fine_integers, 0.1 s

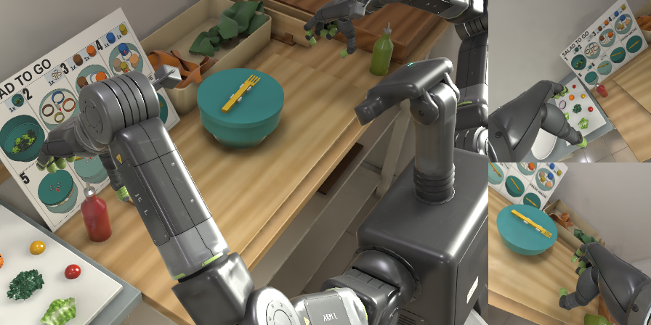R 447 -253 214, 0 0 -100, 100 4 0, 40, tips 15 9 116, 15 85 117, 6 44 74, -10 40 66, -21 39 60. L 470 398 334, 0 0 -100, -100 0 0, 96, tips 15 12 123, 21 -106 124, 4 -106 125, -13 -107 122, -28 -104 102. Base. Camera -46 742 962, 41 -57 -71, -80 -60 2
44693,-25254,21384,21685,22678,-12,4050,1504,875,11567,1482,8490,11679,642,4361,7392,-987,3979,6606,-2126,3866,5983,47023,39790,33385,22205,-22192,-4,9600,1503,1198,12309,2112,-10565,12424,398,-10618,12530,-1256,-10692,12154,-2815,-10437,10222,0,0,0

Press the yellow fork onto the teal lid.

done
